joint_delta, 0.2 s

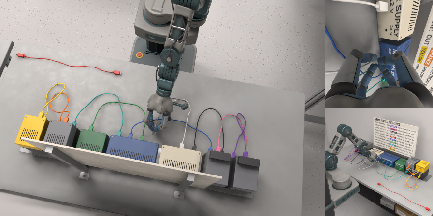R joints -82 93 31 118 -2 -14 41, 604 76 67, 70 -10 -71, 41 -76 51, 9, tips 0 -20 155, 9 0 151, 0 8 151, -20 0 156. Torso joints 582. Base. Camera 927 152 1248, -33 -5 -94, -17 98 1

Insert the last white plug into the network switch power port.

R534495527470439508433491t500521488i479500484m500478483r534500477 B500500500
